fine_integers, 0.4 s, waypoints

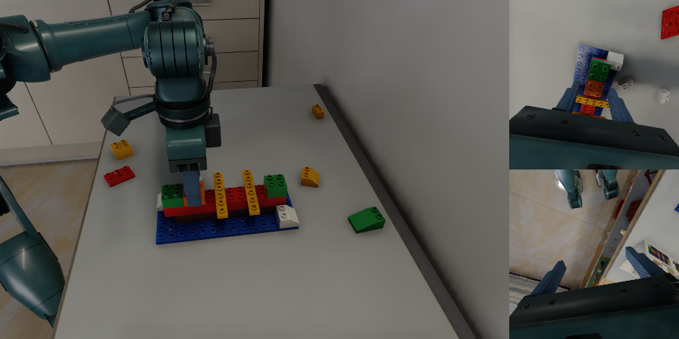R 351 -34 285, 0 0 -100, 0 100 0, 110. L 342 389 85, 0 0 -100, -83 56 0, 51. Base. Camera 691 183 463, -54 52 -66, 68 73 2
35081,-3381,28548,12,31415,10,11000,34221,38891,8499,-14743,27733,-14,5139,0,0,0

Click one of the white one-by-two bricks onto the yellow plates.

35087,-3386,28543,13,31415,11,11000,34177,38997,10861,-14749,27740,-4,5139,-5,-15,2
